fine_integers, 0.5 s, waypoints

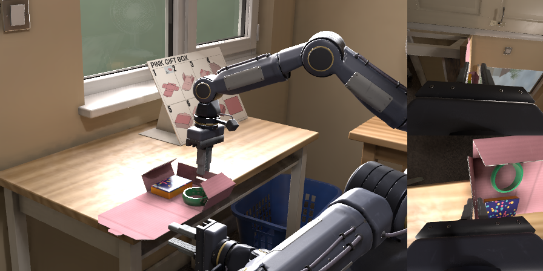R 616 -27 52, 0 7 -100, 0 100 7, 11. L 472 267 30, 100 0 0, 0 0 100, 27. Base. Camera -176 1061 609, 56 -76 -32, -80 -60 3
61557,-2684,5211,-36,-31371,-1125,1123,47219,26737,2953,12100,12093,12120,2735,0,0,0

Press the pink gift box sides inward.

62349,-2531,7807,-1312,-31384,-1658,1262,47198,26731,3006,12097,12088,12125,2735,5,1,0
